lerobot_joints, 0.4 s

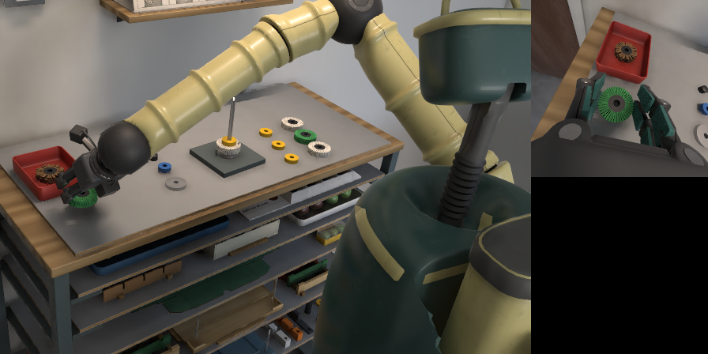R joints 131 -16 75 99 -100 -68 108, 562 432 69, 69 17 -71, 24 -97 0, 55. Torso joints 455. Camera -475 658 756, 73 -45 -52, -46 -88 12
{"j1.pos": 131.1, "j2.pos": -16.3, "j3.pos": 74.8, "j4.pos": 98.6, "j5.pos": -99.7, "j6.pos": -67.7, "j7.pos": 107.6, "grip.pos": 49, "t1.pos": 454.7}

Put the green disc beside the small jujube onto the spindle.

{"j1.pos": 133.7, "j2.pos": -13.2, "j3.pos": 78.5, "j4.pos": 96.9, "j5.pos": -95.4, "j6.pos": -69.8, "j7.pos": 101.5, "grip.pos": 42, "t1.pos": 456.1}
